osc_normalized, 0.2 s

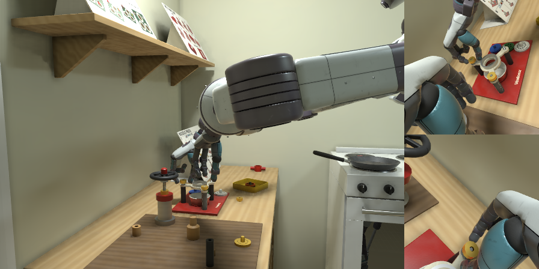R 849 -125 112, -1 0 -100, 91 41 0, 18, tips 21 31 153, 23 85 155, 9 54 93. L 676 48 189, 0 0 -100, -80 60 0, 49, tips 21 -23 153, 30 -93 155, 6 -93 154. Base. Camera 281 1089 457, 37 -92 -12, -93 -37 -1

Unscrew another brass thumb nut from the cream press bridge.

[0.004, -0.001, 0.000, -0.005, -0.003, -0.444, 0.70, 0.000, 0.000, 0.000, 0.000, 0.000, 0.000, 0.000, 0.000, 0.000, 0.000, 0.000, 0.000, 0.000, 0.000, 0.000, 0.17, 0.000, 0.000, 0.000, 0.000, 0.000, 0.000, 0.000, 0.000, 0.000, 0.000, 0.000, 0.000]
